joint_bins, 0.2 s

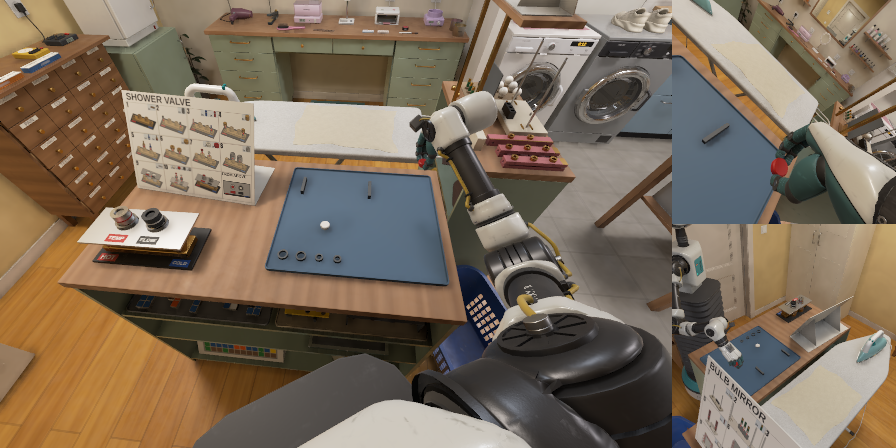R joints 26 45 90 33 -80 18, 520 -527 164, 0 0 -100, 94 -34 0, 20, tips 16 28 125, 24 64 125, 6 63 126, -10 43 56, -22 42 51. Torso joints 405. Base. Head -25 50. Camera 64 -43 642, 57 -27 -77, -42 -91 0

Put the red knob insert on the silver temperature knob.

128 128 129 128 128 128 14 128 128 128 128 128 128 128 128 128 128 128 128 128 128 128 128 129 139 139 128 128
